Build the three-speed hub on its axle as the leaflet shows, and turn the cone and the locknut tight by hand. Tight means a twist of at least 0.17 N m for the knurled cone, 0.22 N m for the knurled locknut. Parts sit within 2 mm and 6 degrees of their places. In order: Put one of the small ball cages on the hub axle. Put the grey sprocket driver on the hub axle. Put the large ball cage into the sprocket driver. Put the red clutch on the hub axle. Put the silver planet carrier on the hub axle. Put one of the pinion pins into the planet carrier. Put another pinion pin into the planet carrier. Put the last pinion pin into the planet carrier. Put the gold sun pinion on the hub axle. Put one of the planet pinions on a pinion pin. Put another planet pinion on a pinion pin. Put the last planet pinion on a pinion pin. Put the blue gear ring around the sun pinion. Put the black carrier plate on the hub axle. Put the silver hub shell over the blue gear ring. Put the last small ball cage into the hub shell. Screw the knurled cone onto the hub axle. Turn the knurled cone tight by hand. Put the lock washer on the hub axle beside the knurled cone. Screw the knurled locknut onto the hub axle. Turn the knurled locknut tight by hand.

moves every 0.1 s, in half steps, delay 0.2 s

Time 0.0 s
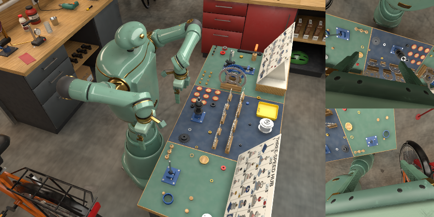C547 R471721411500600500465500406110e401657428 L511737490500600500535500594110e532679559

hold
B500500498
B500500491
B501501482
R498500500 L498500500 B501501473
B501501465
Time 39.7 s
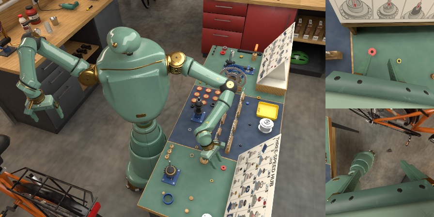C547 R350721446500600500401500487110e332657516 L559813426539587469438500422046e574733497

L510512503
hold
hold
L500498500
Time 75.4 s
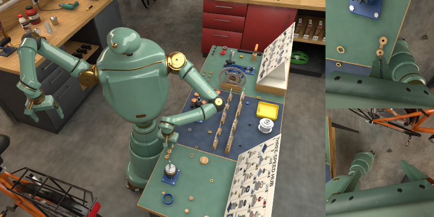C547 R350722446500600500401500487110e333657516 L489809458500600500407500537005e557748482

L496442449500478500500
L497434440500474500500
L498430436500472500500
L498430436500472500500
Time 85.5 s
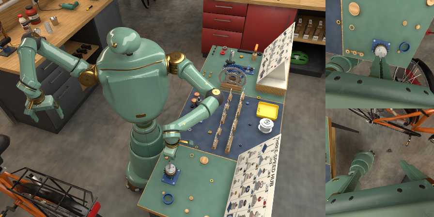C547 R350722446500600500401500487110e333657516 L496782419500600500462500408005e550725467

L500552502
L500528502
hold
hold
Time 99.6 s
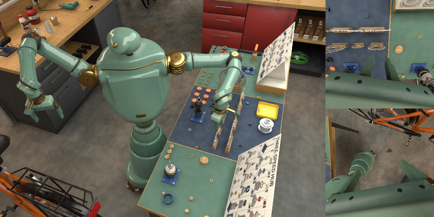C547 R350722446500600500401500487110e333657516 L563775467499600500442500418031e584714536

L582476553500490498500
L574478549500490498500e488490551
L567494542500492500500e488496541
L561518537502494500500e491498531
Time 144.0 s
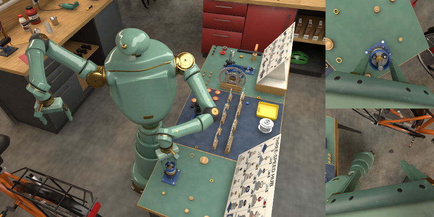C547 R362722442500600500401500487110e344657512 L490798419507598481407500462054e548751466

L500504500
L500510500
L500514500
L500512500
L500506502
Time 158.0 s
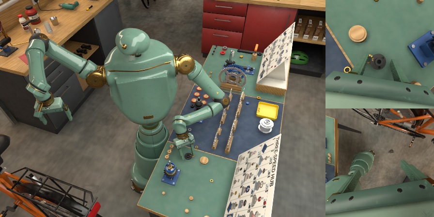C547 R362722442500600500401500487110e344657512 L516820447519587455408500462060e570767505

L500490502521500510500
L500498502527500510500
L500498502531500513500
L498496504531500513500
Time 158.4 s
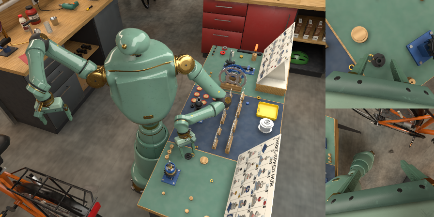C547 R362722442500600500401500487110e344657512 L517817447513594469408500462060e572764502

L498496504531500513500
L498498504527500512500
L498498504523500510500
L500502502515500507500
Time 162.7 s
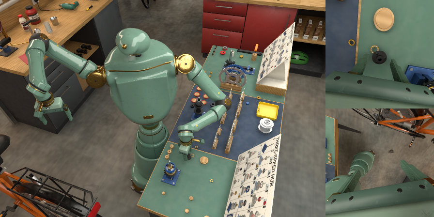C547 R362722442500600500401500487110e344657512 L516818447507600497465500406060e569762493

L500498500500464496500
L498498500500464496500
L498498502500464498500
L498498500498464498500
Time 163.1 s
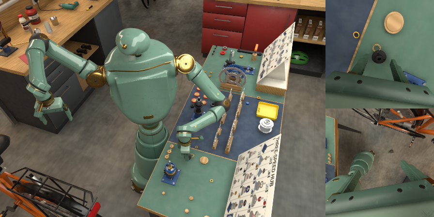C547 R362722442500600500401500487110e344657512 L516818447510600499493500400060e567763492

L498498500500466496500
L498498502502468496500
L500498500500468496500
L500498500500476498500
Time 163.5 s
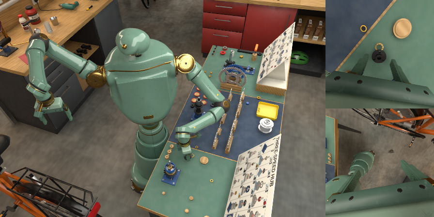C547 R362722442500600500401500487110e344657512 L515818447512599502520500402060e566762489

L500498502500484500500
L500498502500492500500
hold
hold
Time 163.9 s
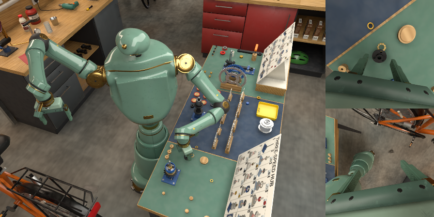C547 R362722442500600500401500487110e344657512 L515817447512599504536500407060e566761488

L502512502
L502522502
L502524502
L502520502
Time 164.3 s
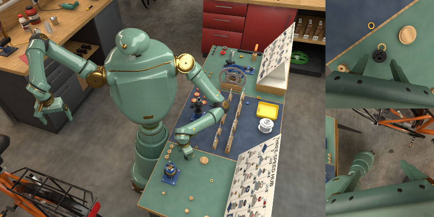C547 R362722442500600500401500487110e344657512 L515819447513599505536500407060e566763489

L502510502
hold
hold
L500500500
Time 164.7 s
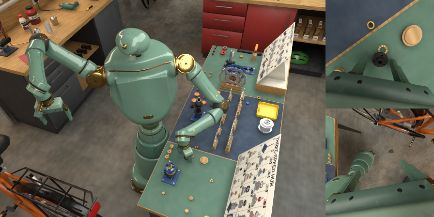C547 R362722442500600500401500487110e344657512 L516823448513599505536500407060e565764490

L500500500500500500477
hold
hold
hold
L500496500
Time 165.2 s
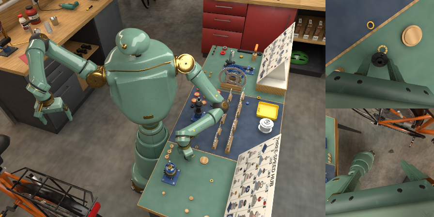C547 R362722442500600500401500487110e344657512 L516823448513599505536500407043e565764490

L498482500497500508492
L496468498495500516500
L496466500493500515500
L496470500495500514500
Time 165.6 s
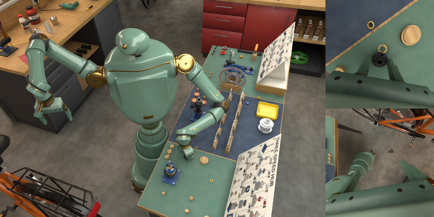C547 R362722442500600500401500487110e344657512 L515819447507600503536500407043e568762492

L498484500497500508500
hold
hold
hold
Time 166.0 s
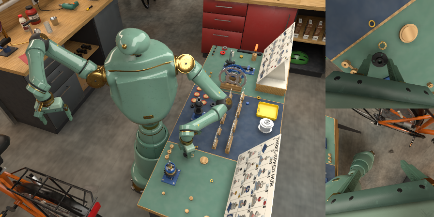C547 R362722442500600500401500487110e344657512 L515815447501600500536500407043e570761493

hold
L502500502
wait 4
Le514472483
Le521448470
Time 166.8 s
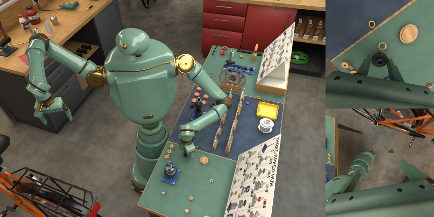C547 R362722442500600500401500487110e344657512 L515815447501600500536500407043e570761494

L500498500e519444469
Le515446469
Le511446469
L500498500e509446469
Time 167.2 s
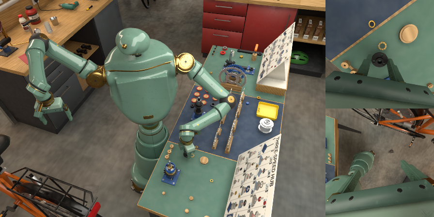C547 R362722442500600500401500487110e344657512 L515816447501600500536499407043e574749487

Le505446470
Le501446470
Le497444470
Le494452473
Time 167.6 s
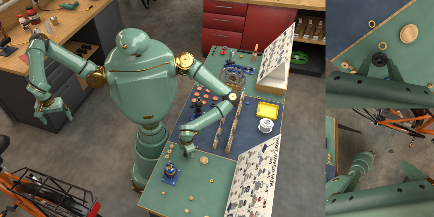C547 R362722442500600500401500487110e344657512 L515816447501600500536499407043e575737480

hold
hold
hold
L495480494
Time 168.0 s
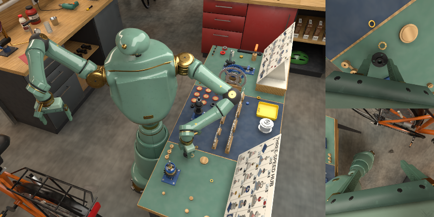C547 R362722442500600500401500487110e344657512 L515815447501600500536500407043e574731477

L487460485500502500500
L476440472500504500500
L467428461500504500500
L462420457502504500500
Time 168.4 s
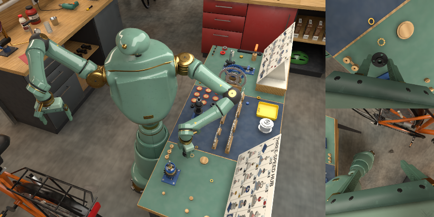C547 R362722442500600500401500487110e344657512 L512808444500600499535499406043e573727474

L460416454502506500500
L462418455500506500500
L464424455500506502500
L462438455500506500500
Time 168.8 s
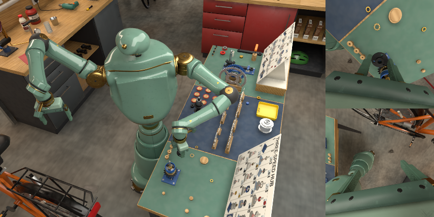C547 R362722442500600500401500487110e344657512 L503789434500600500531500405043e565717466

L460456452498506500500
L460478452498506500500
L464496455500504500500
L475512470500504500500
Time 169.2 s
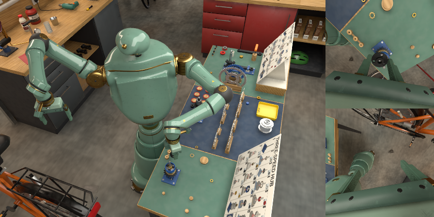C547 R362722442500600500401500487110e344657512 L495780423500600500526500404043e556712459

L487520483
L497516494498500502500
hold
hold
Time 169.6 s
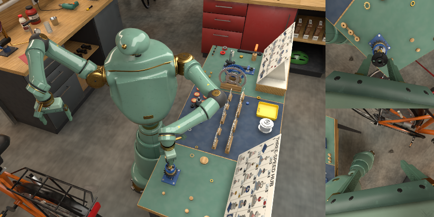C547 R362722442500600500401500487110e344657512 L491783418500600500525500403043e551714457

hold
L498502500
L498506500
L500510500
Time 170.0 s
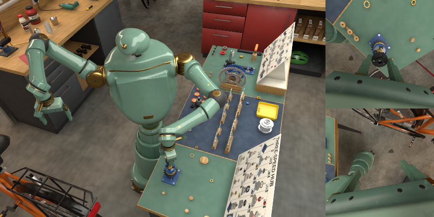C547 R362722442500600500401500487110e344657512 L491783418500600500525500403043e551715457

L500514500
hold
hold
hold
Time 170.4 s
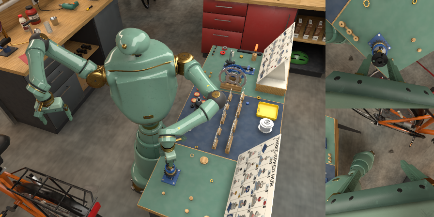C547 R362722442500600500401500487110e344657512 L490786418500600500525500403043e550716457

hold
L500522500
L500544500
L500550500
L500544500
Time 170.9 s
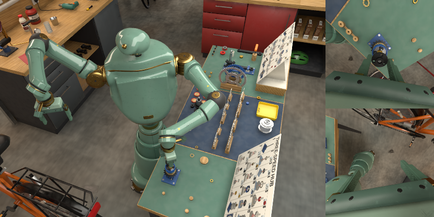C547 R362722442500600499401500487110e344657512 L490789418500600500525500403043e550720457

L500532500
L500518502
L500508502
hold
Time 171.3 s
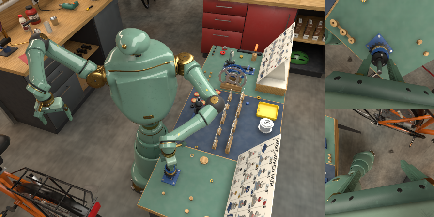C547 R362722442500600500401500487110e344657512 L491798418500600500525500403043e549724457

hold
L500502502500500500515
L500502502500500500511
hold
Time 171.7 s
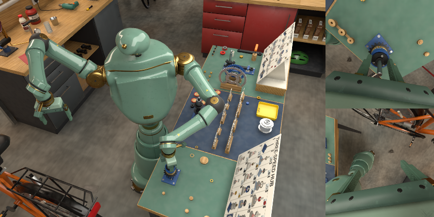C547 R362722442500600500401500487110e344657512 L491798418500600499525499403045e549724457

hold
L500484500
L500458500
L500436500e506454499
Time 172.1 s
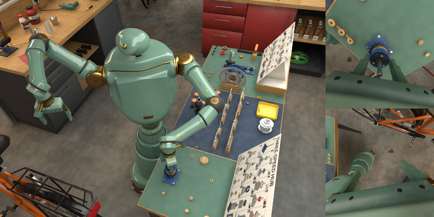C547 R362722442500600500401500487110e344657512 L490797418500600500525500403054e549724457

L502430502
L513438509502500500505
L533454517
L554470527500502500497
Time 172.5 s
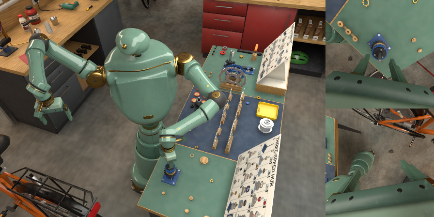C547 R362722442500600500401500487110e344657512 L492783419500600500525500403059e552714457

L571484536
L585492541
L592494546502502500500
L596494550502504498500
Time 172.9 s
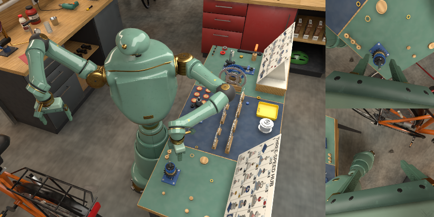C547 R362722442500600500401500487110e344657512 L507779426500600499524499403056e566711467

L596494550
L596494548502502500500
L598496549502502500500
L598496549
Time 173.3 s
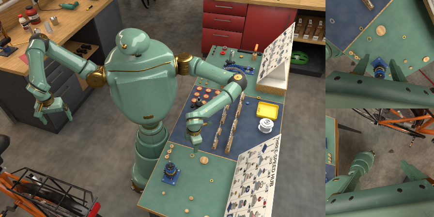C547 R362722442500600500401500487110e344657512 L528777437499600500522500402056e582711484

L598494549500502498500
L598494551500504498500
L596494550
L596494550502502500500
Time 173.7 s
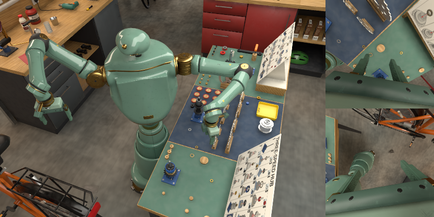C547 R362722442500600500401500487110e344657512 L550776447500600499520499402056e593713506

L596494548
L596494548502502498500
L596492550
L594498550500502498500
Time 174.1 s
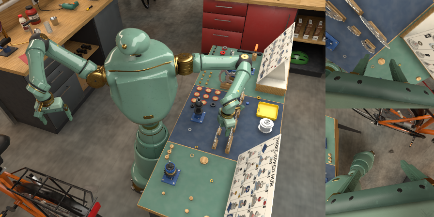C547 R362722442500600500401500487110e344657512 L571774458499600500519500402056e596715526

L594510548
L592526546500502498500
Re500500498 L588536546e492512543
L589542544500502500500e491514533
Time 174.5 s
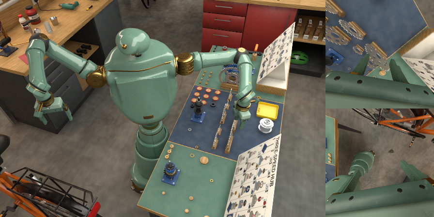C547 R362722442500600500401500487110e344657512 L592777469500600500517500401056e595715541

L589544542500502500500e494508524
L589544544500502498500e494506518
L587542544500502498500
L586542546500502498500
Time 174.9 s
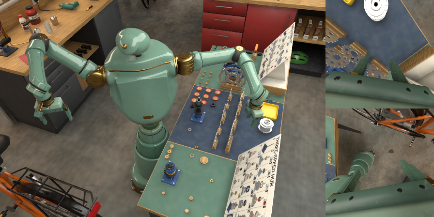C547 R362722442500600500401500487110e344657512 L611786478499600500515500401056e593718547

L586544546
L583542541500502498500
L573538534
L556530527
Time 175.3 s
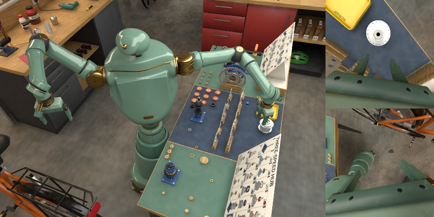C547 R362722442500600499401500487110e344657512 L630796488499600501514501401056e594718546

L535522515
L518516506
hold
hold
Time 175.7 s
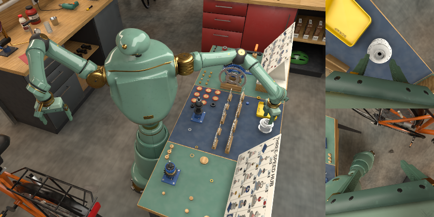C547 R362722442500600500401500487110e344657512 L639802492499600500514501401056e594718541

hold
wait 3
L498498500
hold
hold
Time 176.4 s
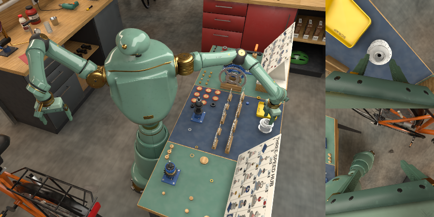C547 R362722442500600500401500487110e344657512 L639802492500600500514500401056e594718541

hold
L504516502
L506532505
L504522504
hold
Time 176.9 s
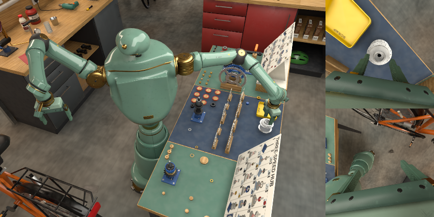C547 R362722442500600500401500487110e344657512 L639804492500600500514500401056e595718539

hold
hold
L500500500
L500500500500500500473
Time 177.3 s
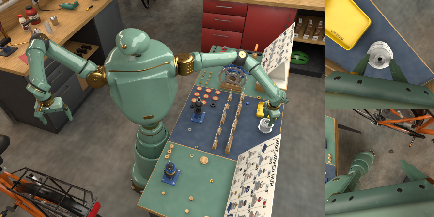C547 R362722442500600500401500487110e344657512 L640806493500600500514500401056e595718539

L500500500
hold
hold
L500490500
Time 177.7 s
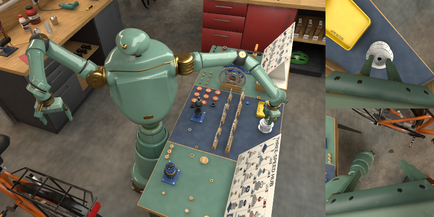C547 R362722442500600500401500487110e344657512 L640806493500600500514500401035e595718539

L498474500498500500492
L498464500
L498466500
L498476500
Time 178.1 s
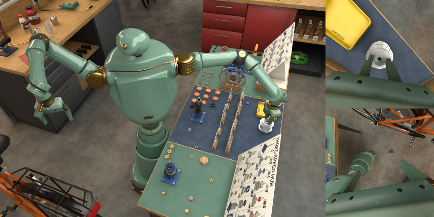C547 R362722442500600500401500487110e344657512 L640803493500600500514500401035e594718542

L500490500
hold
hold
hold
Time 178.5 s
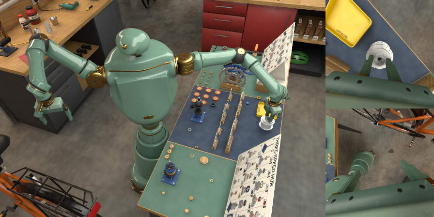C547 R362722442500600500401500487110e344657512 L640799492500600500514500401035e594718543

L490482495
L479466490
L460452480
L442442473e492502523
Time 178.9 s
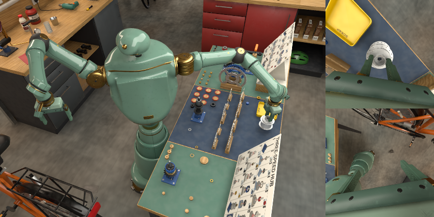C547 R362722442500600500401500487110e344657512 L637795491500600500514500401035e594717545

L433434466e496502520
L429430464e499500510
L427428464
L427428462
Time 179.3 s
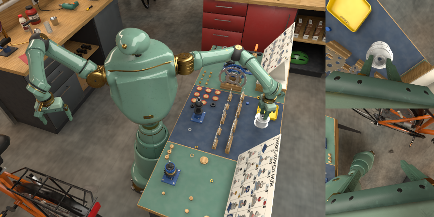C547 R362722442500600500401500487110e344657512 L623781485501600500514499401035e592717550

L425428461502502502500
L425430461
L421438461
L415448457
